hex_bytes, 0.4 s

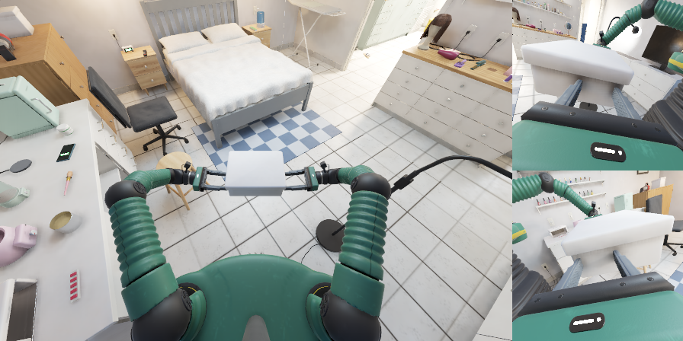R 140 700 434, -98 18 0, 0 0 100, 69. L -144 700 433, 98 18 0, 0 0 -100, 68. Base. Head 0 54. Camera 1590, 0 82 58, 100 0 0

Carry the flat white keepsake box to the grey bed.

8037F87FA80080080060180780880580080080061C9CA7FF801800800
